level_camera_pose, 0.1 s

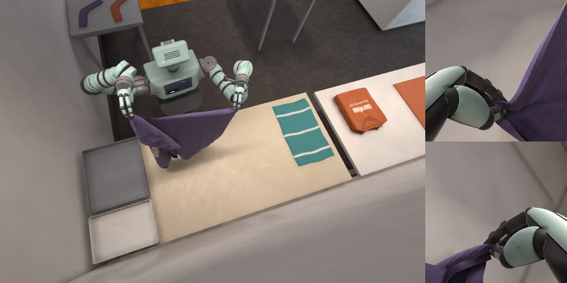R -275 652 335, 20 41 -89, 6 -91 -41, 0, tips 10 43 100, 19 46 105, 3 44 103. L 127 808 459, -11 57 -81, 8 82 57, 0, tips 12 -39 101, 19 -48 105, 3 -47 105. Base. Camera 1430, 2 94 34, 100 -3 0
R431663334520541411506409459000t500500500i500500500m500500500 L532702365489557419508582557000t500500500i500500500m500500500 B500500500

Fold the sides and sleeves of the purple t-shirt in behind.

R431663334507543410501410457000t506522487i496479488m501491495 L533702365t505476486i498521489m501511494
